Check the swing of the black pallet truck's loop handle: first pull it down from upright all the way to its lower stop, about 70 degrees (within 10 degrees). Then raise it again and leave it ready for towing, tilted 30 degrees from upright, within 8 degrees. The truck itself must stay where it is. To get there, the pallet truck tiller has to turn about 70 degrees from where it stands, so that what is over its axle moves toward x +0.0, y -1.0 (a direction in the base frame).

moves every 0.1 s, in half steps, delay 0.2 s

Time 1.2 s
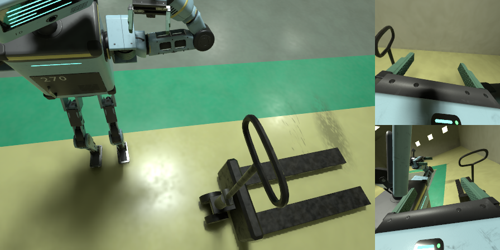C559 R385626356593507537536513407110e300691342 L483628411504529404400506498110e537666460

hold
L505500491
L513500475503502501500
L526502456504502500500
L539504439504502500500
L553506431507502501500
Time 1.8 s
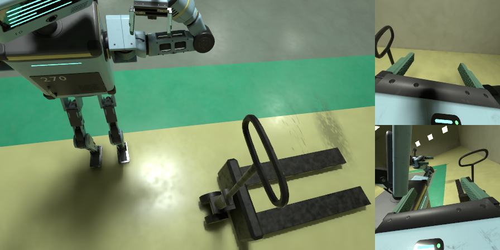C559 R385626357593507537536513407110e300691342 L486628406503531405400505499110e537667456

L564510426509502500500
L574516430508502499500e501550447
L581520436508500499500e498550470
L587524444509500500500e497550497
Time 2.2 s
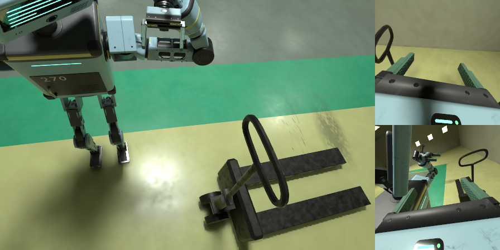C559 R385626356593507537535513407110e300691342 L499631391501536407400505501110e539676444

L589528454508498499500e495546504
L593532463508496499500e494542507
L596536469508496499500e493540505
L596540475508494499500e493536510
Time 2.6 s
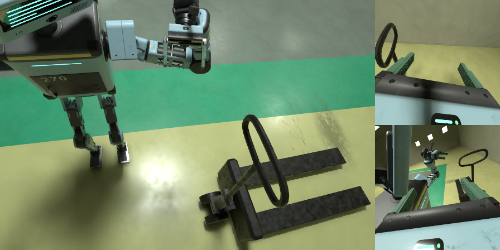C559 R385626356593507537535513407110e300691342 L518637380501542409400505501110e537686444

L597542481508494499492e492532508
L597544488507492497500e492530508
L597546492507492497485e494524516
L595552493507490497500e494524516
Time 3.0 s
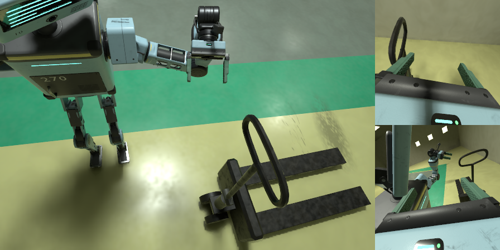C559 R385626357593507537536513407110e299691342 L539646376505547412400506498102e536693445

L595552498505488498492
L591556499505486498500
L590560500507486497493
L581558501507486497500
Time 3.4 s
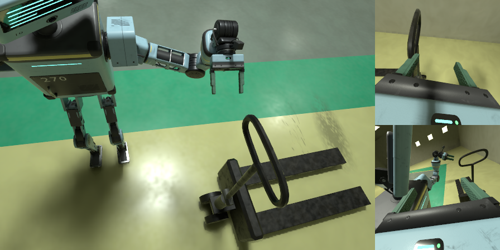C559 R385626356593507537536513407110e300691342 L562659374514552416401508489081e534699447

L572554499507486497492
L555546500505486498500
L539536498504488498500
L522520499
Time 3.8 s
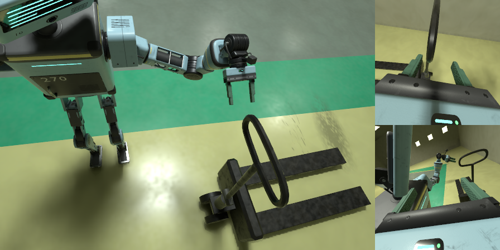C559 R385626356593507537536513407110e300691342 L575669374522556420402511481072e533703448

L508508499
hold
hold
L499500498
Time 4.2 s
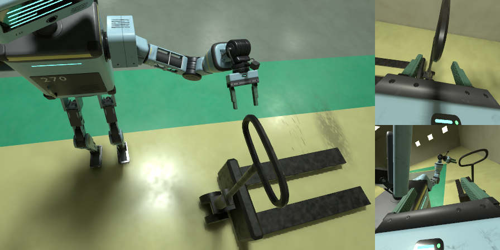C559 R385626356593507537536513407110e300691342 L578672374524556421403511478072e532704448

L503508488
L507520475500500500492
L512532458500502500500
L514538448500504500484
L513534450
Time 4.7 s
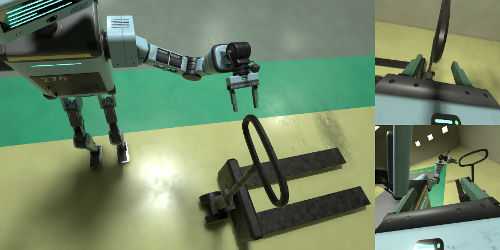C559 R385626357593507537536513407110e300691342 L579675370524556421403511478072e532704447

L511526460500500500476
L507516475
L503510488
L502506495
